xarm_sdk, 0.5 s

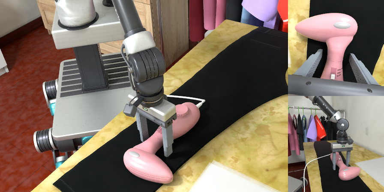R 574 205 33, 0 0 -100, -77 -64 0, 80. Camera 1242 161 762, -77 3 -63, 12 99 -10
arm.set_servo_cartesian([574.5, 204.8, 32.6, -179.7, 0.0, -50.5])
arm.set_gripper_position(529)

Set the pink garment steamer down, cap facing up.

arm.set_servo_cartesian([574.4, 204.7, 32.7, -179.7, 0.0, -50.5])
arm.set_gripper_position(107)
